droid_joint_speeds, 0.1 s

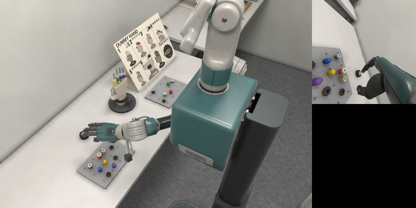R joints 12 19 -56 114 -25 -70 24, 460 28 871, 43 -27 -86, 81 54 24, 69, tips 15 22 124, 21 76 126, 4 136 115, -16 134 108, -35 118 92. Torso joints 778. Base. Camera -84 523 1809, 35 -60 -71, -86 -50 0

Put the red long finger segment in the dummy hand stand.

[0.08, -0.22, -0.14, -0.30, -0.19, 0.05, -0.06, 0.28, 0.000, 0.000, 0.000, 0.000, 0.000, 0.000, 0.000, 0.000, 0.000, 0.000, 0.000, 0.000, 0.000, 0.000, 0.000, 0.000, 0.000, 0.000, 0.00]
